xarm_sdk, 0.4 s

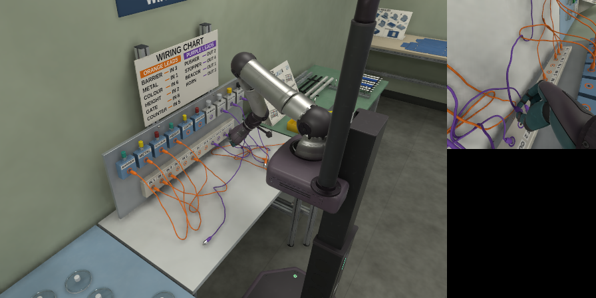R 534 -225 110, 59 -35 -73, 14 93 -33, 0, tips 11 37 123, 17 58 125, 7 45 62, -10 43 56, -22 42 50. Base. Camera -252 930 1055, 49 -66 -58, -81 -59 0
arm.set_servo_cartesian([534.2, -225.5, 109.9, -155.5, 36.6, -173.5])
arm.set_gripper_position(0)
arm.move_thumb(10.9, 36.8, 122.7)
arm.move_index(17.2, 58.0, 124.8)
arm.move_middle(6.8, 45.5, 62.2)
arm.move_ring(-10.3, 43.0, 55.7)
arm.move_little(-22.1, 42.0, 50.4)
base.move(0.0, 0.0, 0.0)

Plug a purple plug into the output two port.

arm.set_servo_cartesian([590.7, -242.0, 88.8, -155.2, 37.1, -173.5])
arm.move_thumb(16.8, 57.6, 114.8)
arm.move_index(20.4, 34.9, 114.7)
arm.move_middle(6.8, 45.4, 62.5)
arm.move_ring(-10.7, 43.3, 55.4)
arm.move_little(-21.5, 41.5, 50.6)
